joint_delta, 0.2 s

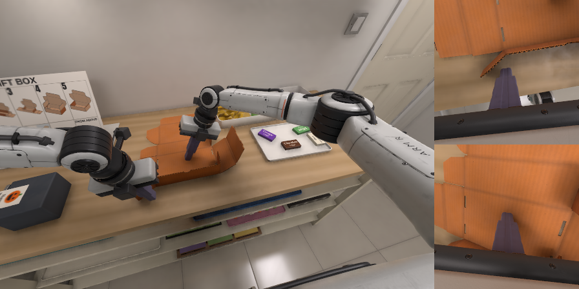R joints 83 16 -93 65 103 -65 43, 558 6 865, 0 40 -92, 3 -92 -40, 0. L joints 113 36 -123 122 85 -58 85, 408 126 887, 18 -9 -98, 1 -100 9, 0. Torso joints 355. Base. Camera 146 -18 1326, 69 -15 -71, -22 -98 0

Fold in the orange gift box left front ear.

R481488491483496508492501 L499498499489508503488501 T499 B500500500
